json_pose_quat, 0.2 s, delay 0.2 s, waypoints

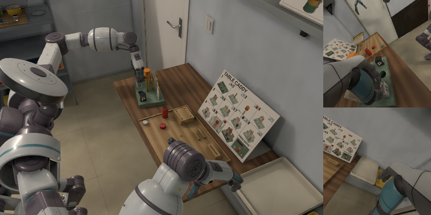R 675 -497 337, 0 0 -100, 100 0 0, 119, tips 21 -14 152, 30 130 154, 6 130 155. L 643 506 88, 2 0 -100, -22 98 0, 23, tips 22 -36 153, 33 -81 155, 9 -79 154. Camera 386 -908 1122, 21 71 -67, 96 -28 0
{"right": {"position": [0.675, -0.497, 0.337], "rotation": [0.000, 0.707, 0.707, 0.000], "gripper": 0.119, "thumb": [0.021, -0.014, 0.152], "index": [0.030, 0.130, 0.154], "middle": [0.006, 0.130, 0.155]}, "left": {"position": [0.643, 0.506, 0.088], "rotation": [0.008, -0.111, 0.994, 0.000], "gripper": 0.023, "thumb": [0.022, -0.036, 0.153], "index": [0.033, -0.081, 0.155], "middle": [0.009, -0.079, 0.154]}}

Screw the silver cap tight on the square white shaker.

{"right": {"position": [0.676, -0.498, 0.337], "thumb": [0.021, -0.013, 0.152]}, "left": {"position": [0.645, 0.504, 0.088], "rotation": [-0.002, 0.209, 0.978, 0.001], "gripper": 0.009, "thumb": [0.023, -0.050, 0.150], "index": [0.032, -0.073, 0.153], "middle": [0.009, -0.073, 0.152]}}
